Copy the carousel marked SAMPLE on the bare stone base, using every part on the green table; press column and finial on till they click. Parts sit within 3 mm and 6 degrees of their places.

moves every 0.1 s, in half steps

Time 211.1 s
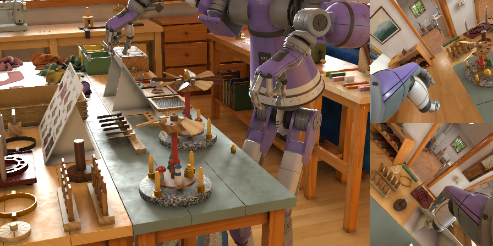C519 R446584665490598518407498463011t515528625i515566626m507543574r490540566e461526740 L551597562498600500588502548044t515483624i523424625m507424625r490460566e642558602

R494576590514580502500e492516483
R498586585513582500500e490524473
R502594580514582498500
R507600576512580497500
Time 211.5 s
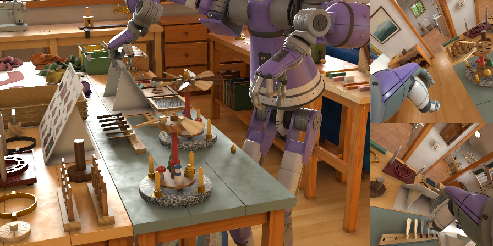C519 R446602683505596528402499521011t515528625i515566626m507543574r490540566e459531736 L551597562498600500588502548044t515483624i523424625m507424625r490460566e642558602

R510608573511582494500
R511612571510580493500
R513612568510576493500e489558490
R514618566507572494500e491560500
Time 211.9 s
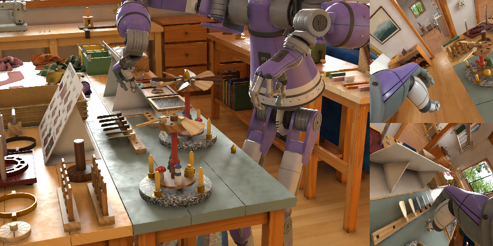C519 R449625697524593526428499570011t515528625i515565626m507543574r490540566e456544734 L551597562498600500588502548044t515483624i523424625m507424625r490460566e642558602

R512620561505568494500e494562504
R510618555503560493500e496564505
R508612545503550495500e498566504
R506600534502538496500e501568507
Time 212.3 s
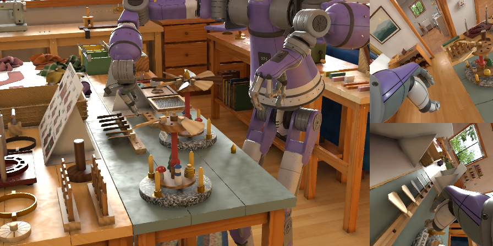C519 R451649708537591516462499593011t515528625i515565626m507543574r490540566e455558734 L551597562498600500588502548044t515483624i523424625m507424625r490460566e642558602

R503572517499524497500
R502556510498512499500
R501540503
R500526500
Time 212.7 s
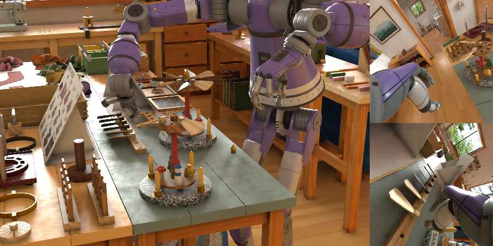C519 R452660709539591512470500595011t515528625i515565626m507543574r490540566e455566733 L551597562498600500588502548044t515483624i523424625m507424625r490460566e642558602

hold
hold
hold
hold
R490508498t500498500i500502500
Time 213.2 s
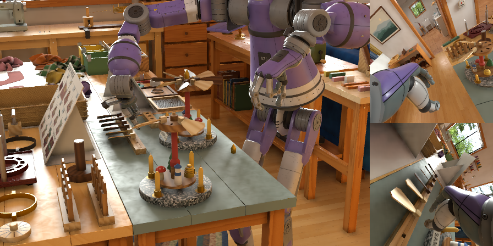C519 R452661709539591512470500595011t515528625i515565626m507543574r490540566e456567733 L551597562498600500588502548044t515483624i523424625m507424625r490460566e642558602

R479516493
R477526492
R481532493
R488532497
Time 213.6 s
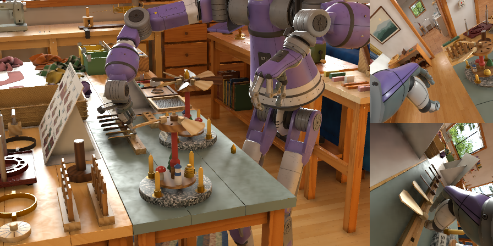C519 R448666708539591512470500595014t515526625i515567626m507543574r490540566e456571729 L551597562498600500588502548044t515483624i523424625m507424625r490460566e642558602

R496524498
R500512500
hold
R500500500
hold
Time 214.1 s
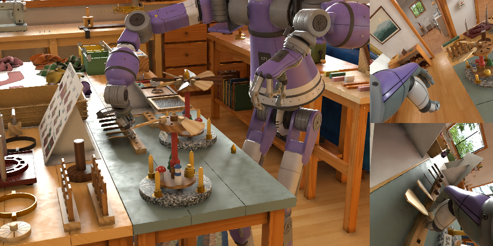C519 R447669708539591512470500595014t515526625i515567626m507543574r490540566e457573727 L551597562498600500588502548044t515483624i523424625m507424625r490460566e642558602

Rt500504500i500495500
Rt500506500i500493500
Rt500506500i500493500
Rt501506500i501493500
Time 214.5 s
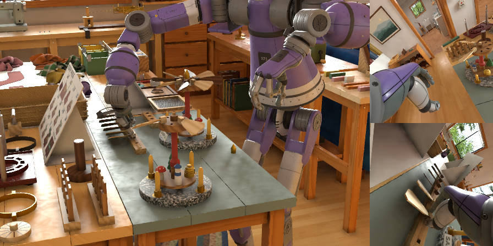C519 R447669708539591512470500595005t515532625i515560626m507543574r490540566e457573727 L551597562498600500588502548044t515483624i523424625m507424625r490460566e642558602

Rt500505500
Rt500504499i501494498
Rt501507497i502490496m500500498r500500498
Rt501509497i502489496m500500497r500500497
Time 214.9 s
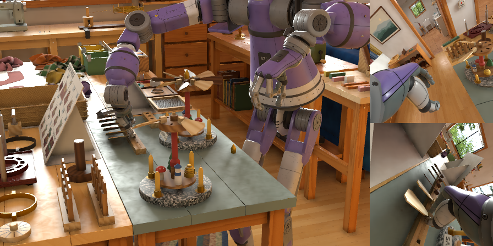C519 R447669708539591512470500595001t515534624i516557625m507543573r490541565e457573727 L551597562498600500588502548044t515483624i523424625m507424625r490460566e642558602

Rt501508497i501491497m500500497
R498498499t501513496i502487495m500500497r500500497
R498484499t502522492i504478491m500500497r500500497
R500468500500498500500t503527489i505473487m500500497
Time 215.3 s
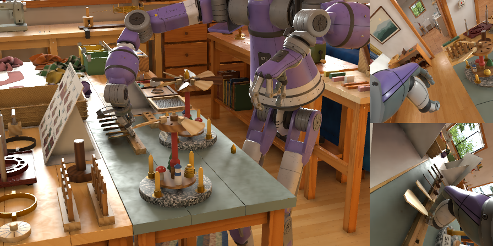C519 R447667708539591512470500595000t515535624i516557625m507544569r490541561e457572728 L551597562498600500588502548044t515483624i523424625m507424625r490460566e642558602

R501456498m500500497r500500497
R503448495500492500500t503527488m500500497
R508428482500474500500m500500497r500501497
R517410464500454500500i505473486m500500497
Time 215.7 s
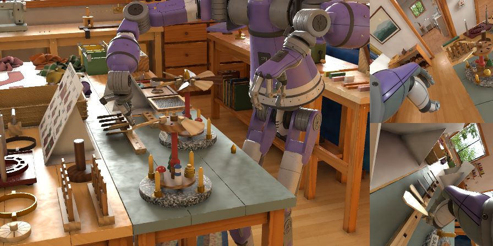C519 R448654705536592516458501591000t514536624i517557626m507544566r490541558e455565732 L551597562498600500588502548044t515483624i523424625m507424625r490460566e642558602

R528406445502438501500
R536410426502426501500t505526489m500501498r500501498
R541422417502422501500e505452447
R541434416500420500500e508452444
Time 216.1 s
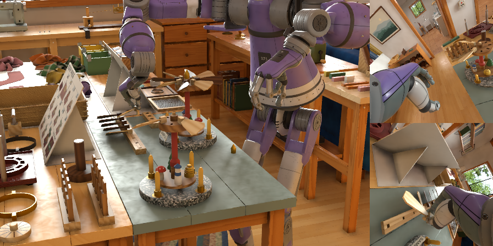C519 R455636691522592533418499557000t514536624i516556625m507545563r490542556e455555726 L551597562498600500588502548044t515483624i523424625m507424625r490460566e642558602

R539442421499422502500e510458450
R537446425499422502500e511460457
R536450426500422500500e512460464
R533452429500422500500e513460473
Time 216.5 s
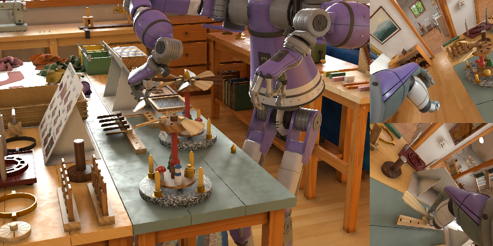C519 R462625675500592539400499503000t514536624i516556625m507545563r490542556e458546716 L551597562498600500588502548044t515483624i523424625m507424625r490460566e642558602

R532452431497422501500e513460482
R532454431498422499500e511460490
R531452428498420499500e509460500
R530456430498420499500e505468509
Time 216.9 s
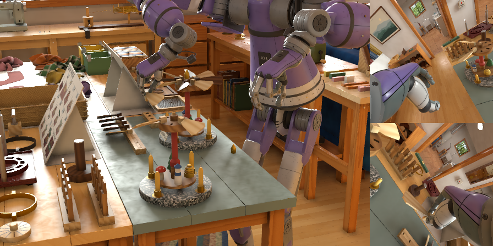C519 R468615660478592532415498448000t514536624i516556625m507545563r490542556e460538713 L551597562498600500588502548044t515483624i523424625m507424625r490460566e642557602

R529458432497422501500e501470516 Le500496500
R532460431498422499500e502474519
R537458429496420498500e503474521
R540464428497420497500t506527488i505473487m500500499r500501500e501480521
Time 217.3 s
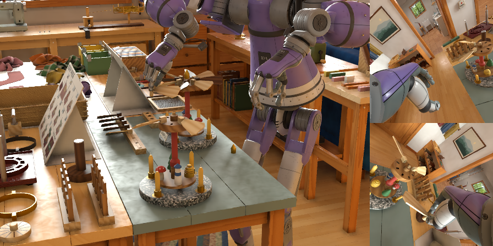C519 R475607645465592514457498410000t514536624i516556625m507545563r490542556e461532716 L551597562498600500588502548044t515483624i523424625m507424625r490460566e642557602

R545466426497422497500
R551470424497422497500
R559474421497422497500
R562480419497422497500e512490470
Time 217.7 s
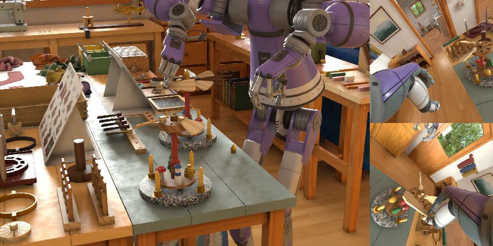C519 R486601628463593493513497401000t515536624i517556626m507545563r490543556e462529716 L551597562498600500588502548044t515483624i523424625m507424625r490460566e642557602

R568498415497426497500e518492451
R567518418499434497500
R548538439500450496500
R526550463497468497500
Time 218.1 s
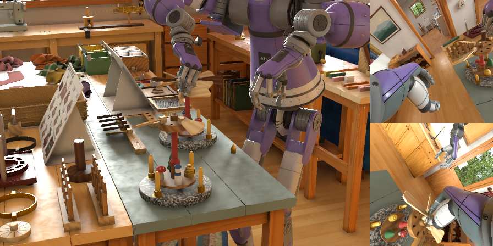C519 R498605613471593479553497415000t515536624i517557626m507545563r490543556e466529704 L552597561498600500588502548044t515483624i523424625m507424625r490460566e642557602

R509550486499484497500
R502540496
R501522498
hold
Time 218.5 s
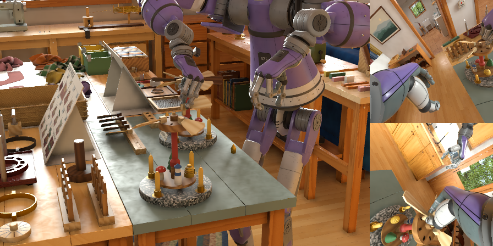C519 R499612612472593477557497418000t515536624i517557626m507545563r490543556e466535701 L551597562498600500588502548044t515483624i523424625m507424625r490460566e642557602

hold
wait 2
R500500500499504497500
R499502497497510497500
R499502497497512497500
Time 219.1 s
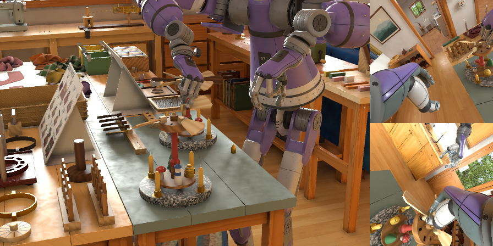C519 R499612612473593477554495416000t515536624i517557626m507545563r490543556e465536702 L551597562498600500588502548044t515483624i523424625m507424625r490460566e642557602

R500504500
R500504500
R500506500t506526488
R500506500
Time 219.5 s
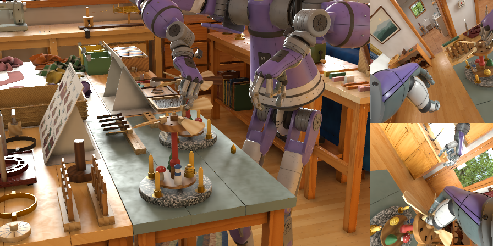C519 R499613612473594477551494414000t515536624i517557626m507545563r490543556e465538702 L551597562498600500588502548044t515483624i523424625m507424625r490460566e642557602

R500506500
R500506500
R500506500
R500508500
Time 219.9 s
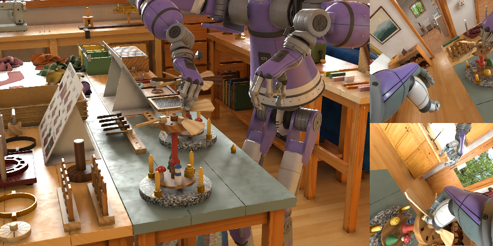C519 R499614612473594477551494414000t517536624i517557626m507545563r490543556e465539702 L551597562498600500588502548044t515483624i523424625m507424625r490460566e642557602

R500510500
R500500500
hold
hold
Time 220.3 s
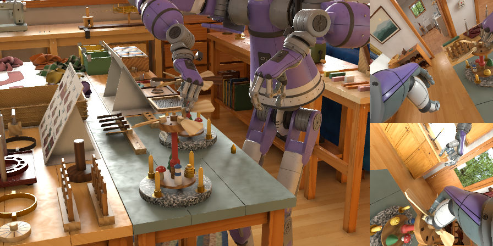C519 R499614612473594477551494414000t517536624i517557626m507545563r490543556e464539702 L551597562498600500588502548044t515483624i523424625m507424625r490460566e642557602

hold
hold
hold
R500490500
R500484500
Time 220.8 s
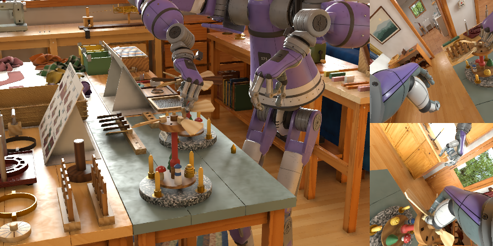C519 R499614612473594477551494414000t517536624i517557626m507545563r490543556e465539702 L551597562498600500588502548044t515483624i523424625m507424625r490460566e642557602

R500486500
hold
hold
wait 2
R500500500500498500500
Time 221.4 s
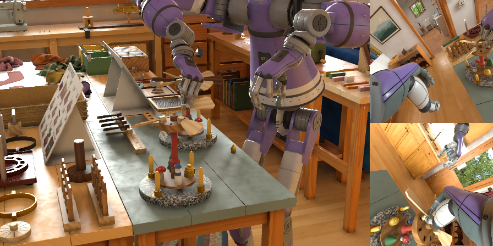C519 R499612612473594477551494414000t517536624i517557626m507545563r490543556e465538702 L551597562498600500588502548044t515483624i523424625m507424625r490460566e642557602

R498502499499494502500t503525489i505472486
R498502499501492503500
R498500499501490503500
R500500500501492503500
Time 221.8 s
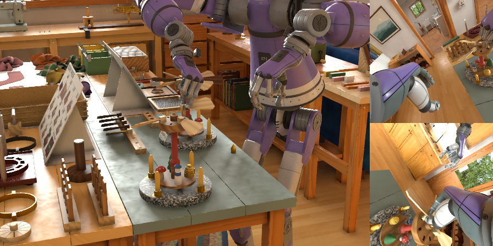C519 R499612612473593476556495417000t517536624i516557626m507545562r490543556e465536702 L551597562498600500588502548044t515483624i523424625m507424625r490460566e642557602

hold
R500504500
R500506500
R500506500
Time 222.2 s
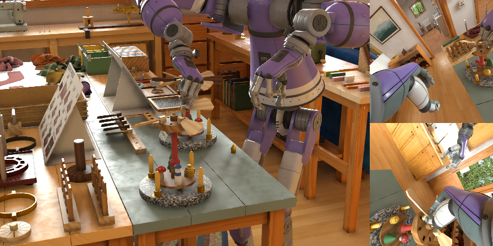C519 R499613612472593476557496418000t517536624i516557626m507545562r490543556e465536701 L551597562498600500588502548044t515483624i523424625m507424625r490460566e642557602

R500506500
R500506500
R500506500
R500506500
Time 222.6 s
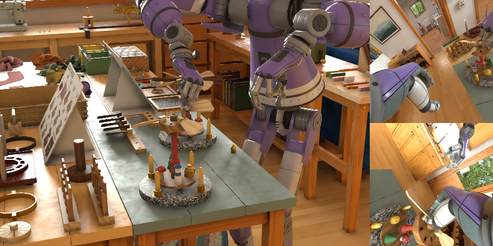C519 R499614612472593476557496418000t517536624i516557626m507545562r490543556e465537701 L551597562498600500588502548044t515483624i523424625m507424625r490460566e642557602

R500510500
R499514502
R500512500
R500512500t502525489
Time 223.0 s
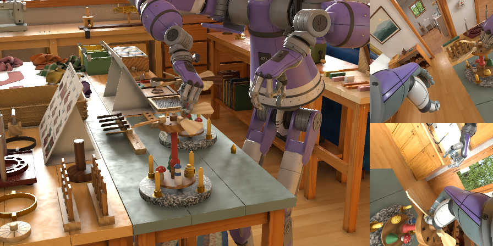C519 R499616612473593476557496418000t517536624i516557626m507545562r490543556e465539701 L551597562498600500588502548044t515483624i523424625m507424625r490460566e642557602

R500512500
R500508500
R500504500
hold
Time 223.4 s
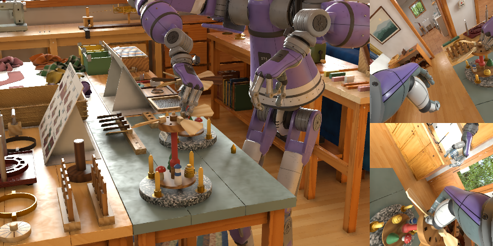C519 R499618612472593476557496418000t516536624i516557626m507545562r490543556e465541701 L551597562498600500588502548044t515483624i523424625m507424625r490460566e642557602

hold
R498500504500492500500
R496500505500486500500
R495498506500482500500
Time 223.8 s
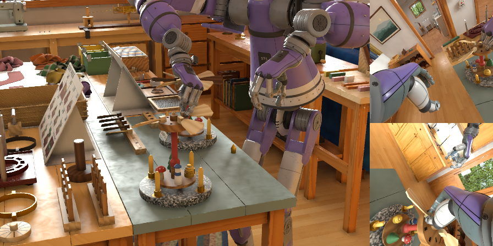C519 R499618612474593474561496421000t516536624i516557626m507545562r490543556e465539701 L551597562498600500588502548044t515483624i523424625m507424625r490460566e642557602

R496498505500484500500
Re498498504
R499500497500500500500
R501500498500504500500
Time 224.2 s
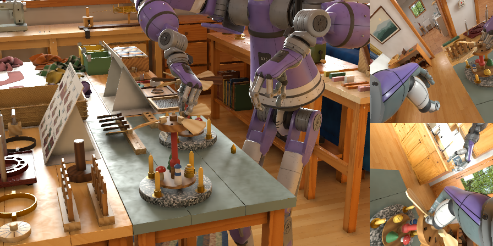C519 R498618613475593473566496425000t516536624i516557626m507545562r490543556e465538701 L551597562498600500588502548044t515483624i523424625m507424625r490460566e642557602

hold
hold
Rt501525489i506471485
hold
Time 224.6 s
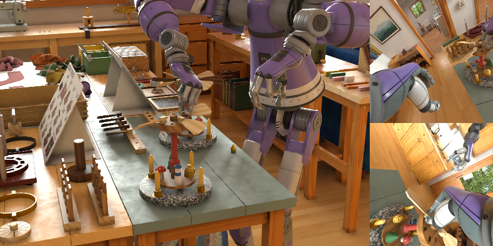C519 R498618612475593473565496424000t516536624i516557626m507545562r490543556e465538702 L551597562498600500588502548044t515483624i523424625m507424625r490460566e642557602

hold
Rt502522491i505474488
Rt501510497i502488496
Rt501500500i500501500
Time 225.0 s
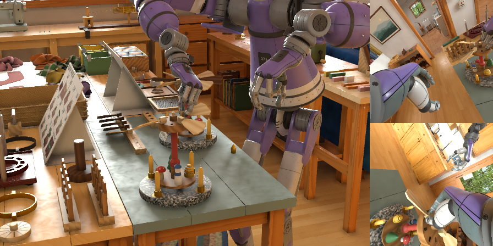C519 R498617612475593473565495424000t515536624i516557626m507545562r490543556e465538702 L551597562498600500588502548044t515483624i523424625m507424625r490460566e642557602

R499502502t500499500
Rt500499500i500501500
R500500500t500498500i500501500
Rt500497499i499503499
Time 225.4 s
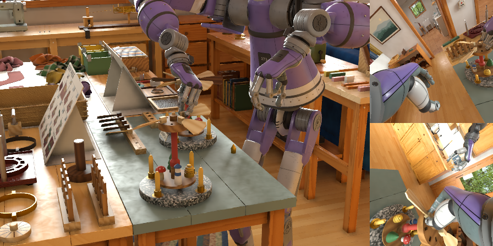C519 R498618613475593473565495424004t516534624i516559626m507545562r490543556e465538702 L551597562498600500588502548044t515483624i523424625m507424625r490460566e642557602

R500490500t500493500i499508499m500499505r500498504
R500474500t499495500i499506499m500499504r500499505
R500460500i500504500m500499508r500499505
R499452502r500499505
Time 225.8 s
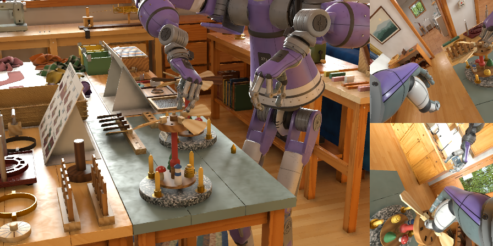C519 R498613612475593473565495424012t515528624i515566625m507543567r490542560e465535703 L551597562498600500588502548044t515483624i523424625m507424625r490460566e642557602

R492438516501502498500m499501504r500499505
R481422535503504497500m499500502r500499504
R466424564504506495500m500500502
R452436588507508494500m500500502e480476605
